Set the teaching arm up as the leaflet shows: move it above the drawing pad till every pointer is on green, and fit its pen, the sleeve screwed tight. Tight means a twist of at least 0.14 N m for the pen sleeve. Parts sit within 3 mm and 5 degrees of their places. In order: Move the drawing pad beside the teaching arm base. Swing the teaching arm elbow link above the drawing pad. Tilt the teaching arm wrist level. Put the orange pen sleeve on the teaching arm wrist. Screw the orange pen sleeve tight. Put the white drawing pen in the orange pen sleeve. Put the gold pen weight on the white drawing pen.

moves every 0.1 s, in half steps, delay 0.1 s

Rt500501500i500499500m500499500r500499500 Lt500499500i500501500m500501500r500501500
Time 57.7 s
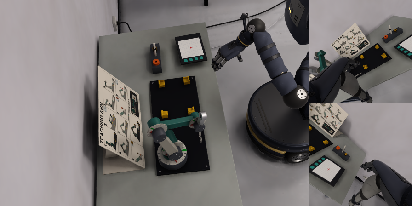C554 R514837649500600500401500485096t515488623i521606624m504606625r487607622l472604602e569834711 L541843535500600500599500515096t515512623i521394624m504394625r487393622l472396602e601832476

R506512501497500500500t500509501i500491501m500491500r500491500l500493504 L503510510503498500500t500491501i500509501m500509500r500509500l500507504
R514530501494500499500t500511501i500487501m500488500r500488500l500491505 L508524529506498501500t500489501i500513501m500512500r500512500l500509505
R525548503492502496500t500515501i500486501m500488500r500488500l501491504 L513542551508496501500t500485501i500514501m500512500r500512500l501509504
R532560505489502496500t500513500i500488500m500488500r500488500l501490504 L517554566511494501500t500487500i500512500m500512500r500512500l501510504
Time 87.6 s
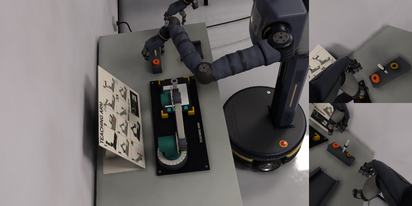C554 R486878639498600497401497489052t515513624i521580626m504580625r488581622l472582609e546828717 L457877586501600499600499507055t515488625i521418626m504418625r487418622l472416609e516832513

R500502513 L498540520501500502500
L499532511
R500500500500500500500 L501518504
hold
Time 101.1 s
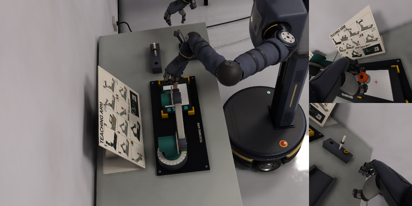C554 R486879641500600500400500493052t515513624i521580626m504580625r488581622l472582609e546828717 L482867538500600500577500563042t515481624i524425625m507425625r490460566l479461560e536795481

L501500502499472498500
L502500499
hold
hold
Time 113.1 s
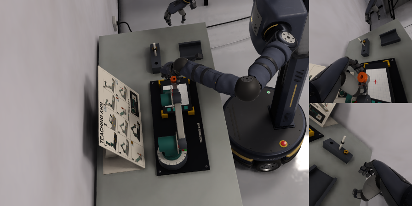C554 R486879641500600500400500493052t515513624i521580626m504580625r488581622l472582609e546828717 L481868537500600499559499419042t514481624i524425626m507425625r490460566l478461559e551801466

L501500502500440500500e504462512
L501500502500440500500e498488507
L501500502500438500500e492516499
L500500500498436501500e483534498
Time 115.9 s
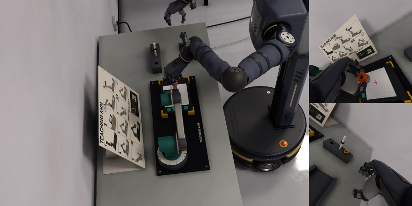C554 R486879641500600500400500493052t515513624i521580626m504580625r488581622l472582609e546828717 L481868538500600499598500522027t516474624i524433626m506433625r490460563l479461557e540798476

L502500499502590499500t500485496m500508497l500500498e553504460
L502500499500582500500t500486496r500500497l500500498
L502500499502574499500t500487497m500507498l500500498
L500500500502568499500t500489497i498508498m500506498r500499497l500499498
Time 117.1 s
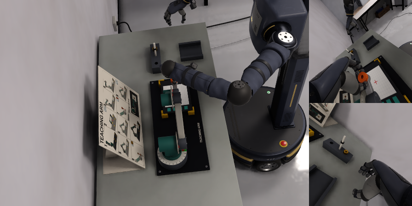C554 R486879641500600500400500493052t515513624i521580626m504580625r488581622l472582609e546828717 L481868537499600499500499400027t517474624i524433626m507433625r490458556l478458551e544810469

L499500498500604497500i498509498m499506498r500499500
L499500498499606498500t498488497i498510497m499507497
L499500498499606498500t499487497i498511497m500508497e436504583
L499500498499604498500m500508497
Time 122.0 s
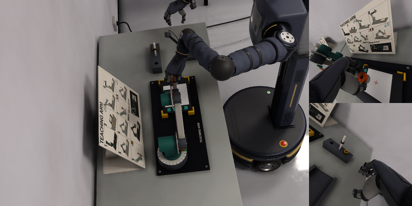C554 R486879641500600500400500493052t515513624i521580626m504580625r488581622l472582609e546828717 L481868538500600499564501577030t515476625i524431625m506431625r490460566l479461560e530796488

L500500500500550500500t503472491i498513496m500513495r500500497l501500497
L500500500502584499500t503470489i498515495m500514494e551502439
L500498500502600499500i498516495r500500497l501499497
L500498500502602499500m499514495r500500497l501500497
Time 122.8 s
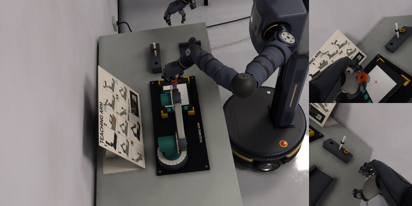C554 R486879641500600500400500493052t515513624i521580626m504580625r488581622l472582609e546828717 L481869538500600498597499478026t515473624i523432625m506433625r490460560l479461554e549799468

L500500500502568499500t501480494i499511497m500510496l500499498
L500498500500566500500t501482495i499510497m500508497
L500500500500568500500t501484495i499509497r499499498e493538495
L500500500500570500500t501484496i499508498m500507498l500499499
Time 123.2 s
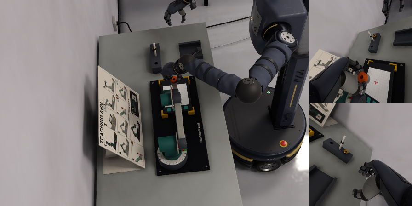C554 R486879641500600500400500493052t515513624i521580626m504580625r488581622l472582609e546828717 L481868538500600498573499432026t515474624i524433625m506433625r490459558l479460552e552803465

L500500500502576499500t501482495m500507497r499499499
L500500500502584499500t501480494i499511497m500509496r500498499
L500500500500590500500t501479493m500510496l500499500
L500500500500598500500e439514549
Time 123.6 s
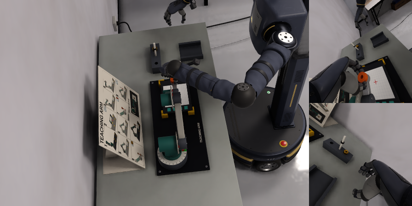C554 R486879641500600500400500493052t515513624i521580626m504580625r488581622l472582609e546828717 L481869537500600499524499403026t515474624i524432625m506433625r490458556l478459551e546812467

L500500500499602498500t501478493i498512497
L500500500499602498500m500511496
L500500500500602500500t501477493e437504574
L500500500500604500500i498513496
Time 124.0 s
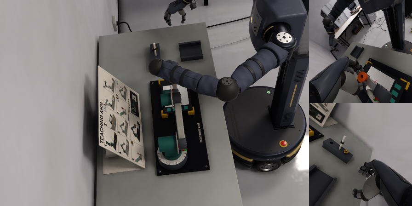C554 R486879641500600500400500493052t515513624i521580626m504580625r488581622l472582609e546828717 L481869537500600499452499412026t516473624i524432626m506433625r490457556l478458551e533815479

L502500499499584498500
L502500496499544498500t495479493i499514496m500509497
L502500496t493480493m500508497
Lt491480493
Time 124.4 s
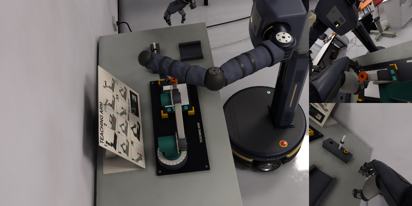C554 R485879642500600500400500493052t515513624i521580626m504580625r488581622l472582609e546828717 L480869538500600500412500452025t522473624i523431625m506435625r490457556l478458551e524816492

hold
L502500496497512500500t490481494i499513497
L502500496497534500500e488492523
L502500496500540500500t489481494m501507497
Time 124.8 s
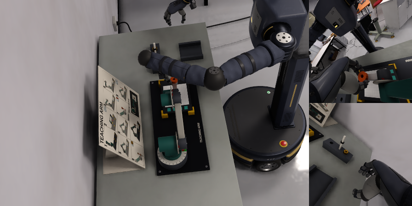C554 R486879641500600500400500493052t515513624i521580626m504580625r488581622l472582609e546828717 L480869538500600500410500456024t521472624i524431626m505435625r490457556l478458551e523816493

L501500494500524500500t488482494
hold
Lt495485495m501505498
Lt496486495i498513496m501504498
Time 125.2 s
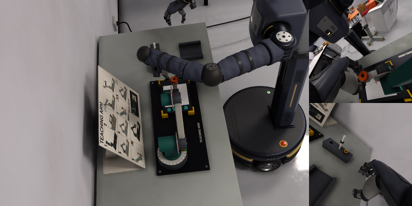C554 R486879642500600500400500493052t515513624i521580626m504580625r488581622l472582609e546828717 L480869538501600500404500472024t513471624i524430626m505436624r490457556l478458551e521815496

L501500492498500501500t498492498i499508498m501502499
L504500492498498501500t500499500i500501500m500501500
L504498492498494501500t500501500i500499500m500499500
L505498491498490501500t500502500i500497500m500497500
L507500492500476500500t500503500i500496500m500496500
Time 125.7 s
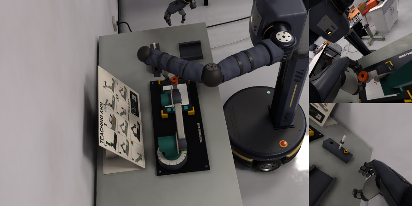C554 R486879641500600500400500493052t515513624i521580626m504580625r488581622l472582609e546828717 L480869538500600500405500470026t513473624i524429626m505435625r490457556l478458551e522815496

L505500493500452500500t501506500i500494500m500492500r500501502l500501501e520500464
L502500496500448500500t502507500i500497500m501492500r500502504l501502503e524494463
L502500499501468502500t503506500r500504505l501502506
Lt502503500i500501499r500502506l500501503
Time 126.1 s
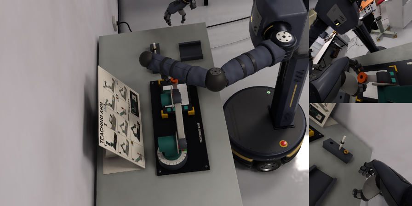C554 R486879641500600500400500493052t515513624i521580626m504580625r488581622l472582609e546828717 L481869537500600499416500445038t513479624i524424626m505427625r490458558l478459552e525815490

Lt501500500m501500500r500500504
Li500501500r500499503l500500502
Lr500500502
Lt500497500i500502500m500502500r500500503l501501504
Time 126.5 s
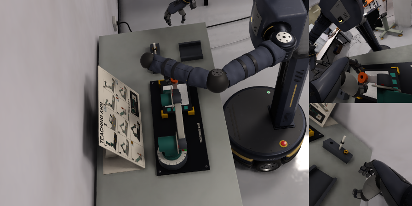C554 R486879641500600500400500493052t515513624i521580626m504580625r488581622l472582609e546828717 L481869537500600500419500441042t515481624i524425625m506425625r490459563l478460556e526815488

L500500500500502500500t500489501i500511500m500511501
Li500512500
L500500500500504500500t500498500i500502500m500501500
Lt501489496i499504498m500503497r500500498l500500499
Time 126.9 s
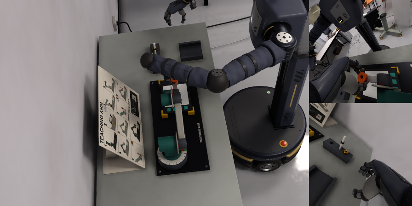C554 R486879641500600500400500493052t515513624i521580626m504580625r488581622l472582609e546828717 L481869537500600500418500442028t515475625i524432626m506432626r490460566l479461559e526815489

L499500498500506500500t502477492i498509496m499508495r500500497l501500497
L500500500499510498500t502471490i498513496m499513495
L500498500500518500500i498513496r500500497
L501498502500526500500t502472490i498515496m500514495r500500497l501500497
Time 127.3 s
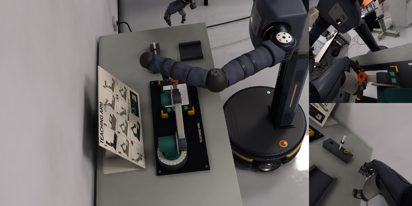C554 R485879641500600500400500493052t515513624i521580626m504580625r488581622l472582609e546828717 L481869537500600500416500446026t516473624i524432625m506432624r490460564l479461557e525815490

L501498502498530501500
L502498499500530500500t499472490r500500497
L502498499500532500500m501512496r500500497l500500498
L500498497500532500500t495472489i498516495l500500498
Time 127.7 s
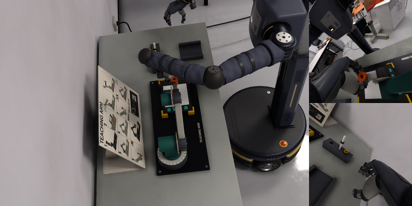C554 R485879641500600500400500493052t515513624i521580626m504580625r488581622l472582609e546828717 L481869537500600500406500465025t520473624i523432625m505434624r490460561l480461554e523815494

L500498497499522498500
Lt491472489i499517495r500499498l500499499
L502498496
Lt489473489l500499499
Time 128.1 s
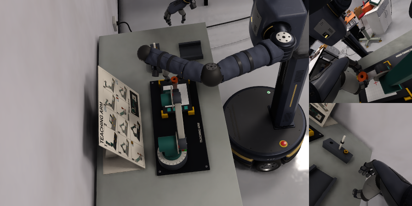C554 R486879641500600500400500493052t515513624i521580626m504580625r488581622l472582609e546828717 L481869538501600500402501479024t523472624i522431625m506434625r490460558l479461552e521815497

Lt488473489m500510496r499499499l500499499
Rt500498501i499503501m500496499r500499500
Rt500490501i498511501m500480490r500488496l501495500 Lt487473489i499516495r499499499l500499499
Rt500482501i496519500m501466470r501469481l503476495
Rt500478498i495521497m502469460r502461456l507458475 Lt486473489r500498499
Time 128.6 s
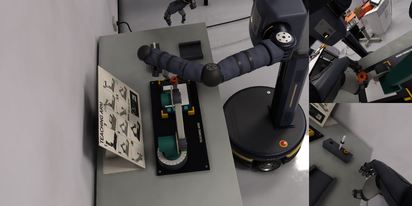C554 R486879641500600500400500493054t515511625i520584626m504574623r488578621l473582609e546828717 L481869538501600499402500478025t522472624i523432625m505434625r490458557l478459551e521815497

Rt500483498m502483462r502473452l505462457
Rm501495481r502490464l504481459 Lt485473489
Rm501498492r501499485l500497474
Rm500500495r500500495l500500493 Li499515496m501512495
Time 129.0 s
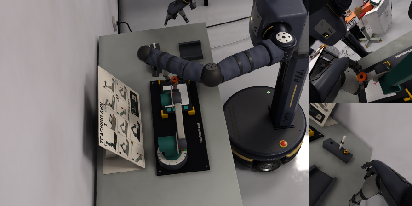C554 R486879641500600500400500493071t515488623i516605624m506544579r490540571l479537570e546828717 L481869537501600499402500478025t520472624i523432625m505433625r490457556l478459551e521815496

Rl501500498
Rt500510502i500487502l500501498 Lt495485495i499508498m501508497
Rt500516502i499481502 Lt498497500i499501500m500502500
L500496503t500501500i499498500m500499500
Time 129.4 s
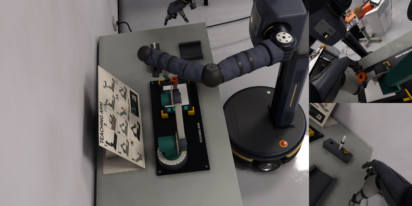C554 R486879641500600500400500493069t515489623i515603624m506544574r490540566l479538561e546828717 L481869537501600499402501478024t519472624i524433625m505433625r490457556l478459551e521815496

Ri500488500 L501494502t499502500i499497500m500497500
R496498498i500489500 L500494500500486503500t498503500i500496500m500496500e507490489
R488494489t500501498i500489500 L500496500500444503500t498507500i500494500m500494500r500501501l500501501
R481488479t500507499i500488500 L500500500500408500500t497507500i500493500m501496500r500500503l501503503
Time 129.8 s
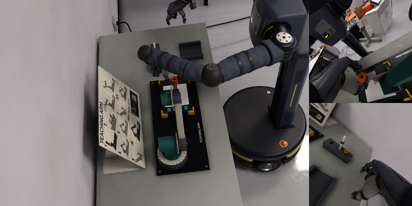C554 R485879641500600500400500493043t515504625i515583625m506544574r490540566l478539560e546828717 L481868537500600499403500475031t519475624i524430625m505430625r490457556l478459551e522814496

R477486475t500510500i500495500 L500502497502394499500t497505500i500497500m501497500r500501505l500502505e548504425
R473486473t500511500i500495500 L502502496501394502500m501499500r500503505
R468482470t500511500i500497500 L502500499501394502500r500502506l500500503e570490421
R464480468t500510500 L501498502501392502500i500501500r500500503l500499503
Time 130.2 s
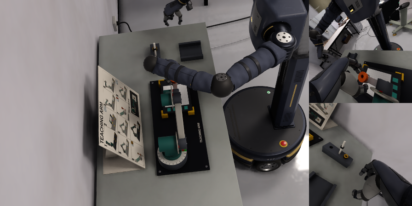C554 R480876636500600500400500493030t515513625i515573626m506543574r490540566l478539560e540828712 L481868537500600498445498417042t516482624i524424625m506425625r490458560l478461555e531815481

R462478466t500503499i500493499 L501498502501392502500t499499500r500499503
R461478465i500499500 L502490499501406502500r500500502l501500502e563474451
R460478463t500503499i500497499 L503468497503442500500
R460480463t500512498i501491498m500500498r500500498l501500498 L508450494503468500500l501500501
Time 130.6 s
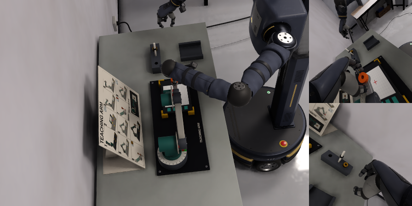C554 R472871629500600500400500493020t515520624i515568625m506543574r490540566l478539560e530827705 L481867537500600498518498402041t515481624i524425625m506425625r490459565l478460558e546811468

R458480464t500503501i500502500m500500501r501500500l501500500 L519450482501472502500l500500501
R460480463t500503500i500497500m500500499r500500499l501500500 L532460464501468502500
R463480461t500496501i499507501m500500502r500500501l500500501 L548478445500464500500
R467484460 L558494435500464500500r500500501
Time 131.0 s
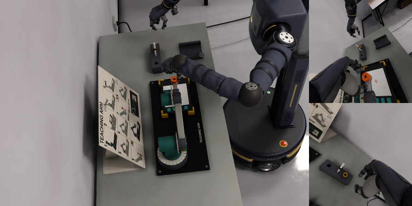C554 R463867621500600500400500493014t515526624i516567625m506543574r490540565l479539559e522826696 L485857533500600500542500409041t515481624i524425625m506425625r490459565l479461559e556807462

R474492462m500500501 L560502434500464500500
R481500464 L558504435500464500500e597522468
R485506466 L557504436499464498500
R492510468 L555502438499466498500
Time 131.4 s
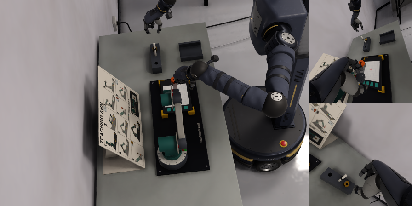C554 R457865612500600500400500493018t515524624i515570625m506543574r490540566l479539560e516825687 L498857519499600500566500425041t515481624i524425625m506425625r490459566l478461559e576811453

R497512471 L555502440500468500500
R498512476 L547502447500472500500
R501512479 L534504460499478498500
R502510483 L520502476499486498500
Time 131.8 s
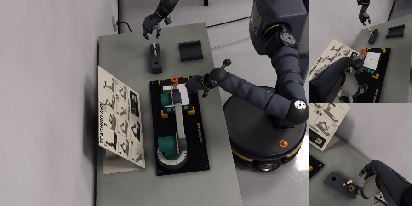C554 R455867606500600500400500493018t515524624i515570625m506543574r490540566l479539560e513826682 L509857506499600500582501443041t515481624i524425625m506425625r490459566l478461559e596820450

L508500491
hold
hold
R500500500
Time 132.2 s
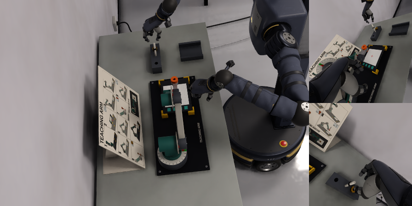C554 R455869604500600500400500493018t515524624i515570625m506543574r490540566l479539560e513827680 L512858503500600500585500448041t515481624i524425625m506425625r490459566l478461559e600823451

R500506500
R502520499
R504532499
R506540498
R504538499
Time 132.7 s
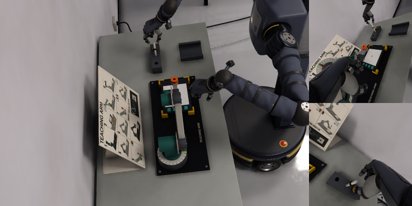C554 R456873603500600500400500493018t515524624i515570625m506543574r490540566l479539560e513828680 L512858503500600499585500448041t515481624i524425625m506425625r490459566l478461559e600823451

R503532500502500499500
R501522502
R500510500
hold
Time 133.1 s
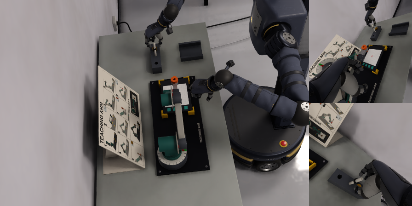C554 R456880603500600501400500493018t515524624i515570625m506543574r490540566l479539560e513831680 L512858503500600499585500448041t515481624i524425625m506425625r490459566l478461559e600823451

hold
Rt500502500i500498500
Rt500505500i500496500
Ri500496500
Rt500504500i500496500
Rt500503500i500496500
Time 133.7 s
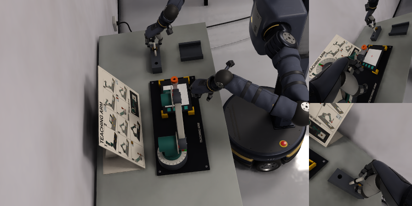C554 R456880603500600501400500493013t515527624i515568625m506543574r490540566l479539560e513832680 L512858503500600499585500448041t515481624i524425625m506425625r490459566l478461559e600823451

Rt500503500i500496500
Rt500503500i500496500
Rt500503500i500495500
Rt500503500
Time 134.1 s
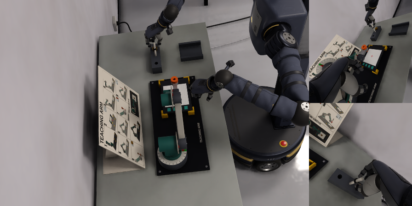C554 R456880603500600501400500493007t515531624i515563625m506543574r490540566l479539560e513832680 L512858503500600499585500448041t515481624i524425625m506425625r490459566l478461559e600823451

Rt500503500i501495500
Rt500503500i501495500
Rt500503500i501495500
Rt499504500i500495500
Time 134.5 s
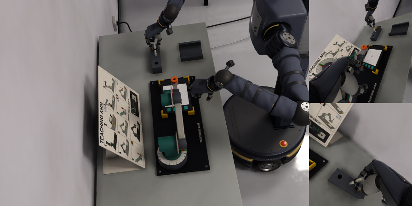C554 R456880603500600501400500493001t515534624i516558626m506543574r490540566l479539560e513832680 L512858503500600499585500448041t515481624i524425625m506425625r490459566l478461559e600823451

Rt500503499i500496499
Rt501507498i501493497m500500497r500501498l500500498
Rt501511496i502489495r500500497l501500497
Ri502490496m500500497
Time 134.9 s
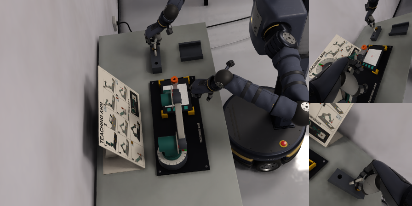C554 R456880603500600501400500493000t515535624i516556626m506543574r490540566l479539559e513832680 L512858503500600499585500448041t515481624i524425625m506425625r490459566l478461559e600823451

R500482500t501512496i502489496m500500497r500500497l501501497
R500462500m500500497r500500497
R500442500m500500497l500500498
R502432499m500500497r500500497l500500498
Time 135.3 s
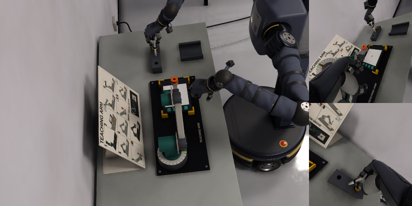C554 R456876603500600500400500493000t515536624i516556625m506544570r490540562l479540556e513830680 L512858503500600499585500448041t515481624i524425625m506425625r490459566l478461559e600823451

R500438500
R500456500m500500497r500501497l500501498
R500476500
R500490500m500500497r500501498l500501498
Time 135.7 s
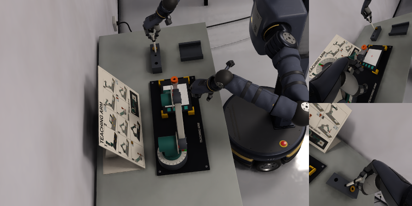C554 R456864603500600501400500493000t515536624i516556625m506544567r490540559l479540553e512824680 L512858503500600499585500448041t515481624i524425625m506425625r490459566l478461559e600823451

hold
hold
R506482488m500501498r499501499l500501499
R510460474
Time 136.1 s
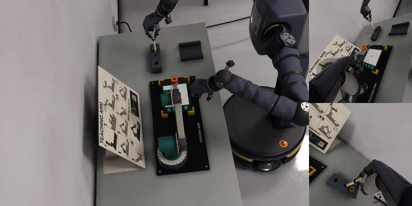C554 R456863603500600501400500493000t515536624i516556625m506544564r490541557l478541552e512823680 L512858503500600499585500448041t515481624i524425625m506425625r490459566l478461559e600823451

R515438462498500501500
R518426452
R521420447
R523420443499500498500
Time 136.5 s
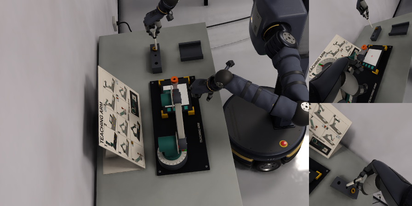C554 R459850595500600500400500493000t515536624i516556625m506545562r490542556l478542551e510817673 L512858503500600499585500448041t515481624i524425625m506425625r490459566l478461559e600823451

R526428433
R529440425499500498500
R535460415497500500500
R540478409497500500500
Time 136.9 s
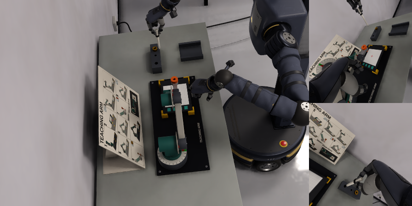C554 R465835581501600499400501493000t515536624i516556625m506545562r490542556l478542551e507807660 L512858503500600499585500448041t515481624i524425625m506425625r490459566l478461559e600823451

R541492408
R540500409497500500500
R537502409
R536504411497500500500
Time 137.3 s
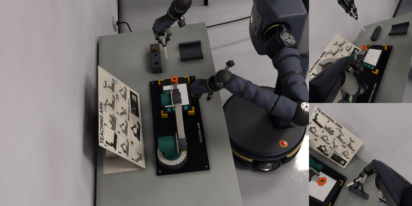C554 R474832561501600497400501493000t515536624i516556625m506545562r490542556l478542551e507803642 L512858503500600499585500448041t515481624i524425625m506425625r490459566l478461559e600823451

R531508424e517470435
R522512436e521458450
R512512452e520464461
R508514465e515478470
